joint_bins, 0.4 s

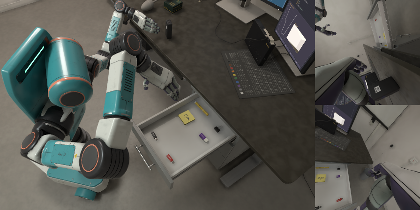R joints 135 12 -70 100 -94 109 -94, 477 69 556, 0 0 -100, 100 0 0, 93, tips 15 -10 122, 21 103 119, 4 105 123, -13 105 119, -28 101 98. L joints 2 44 89 90 96 -100 -123, 304 687 346, 83 40 -39, -45 89 -4, 93, tips 15 10 122, 21 -103 119, 4 -105 123, -13 -106 119, -28 -102 98. Torso joints 155. Camera 575 -409 1185, -13 54 -83, 98 22 -1

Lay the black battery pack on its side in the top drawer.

128 127 128 128 128 128 128 255 128 128 128 128 128 128 128 128 128 128 128 128 128 128 128 130 129 127 120 131 124 109 255 128 128 128 128 128 128 128 128 128 128 128 128 128 128 128 128
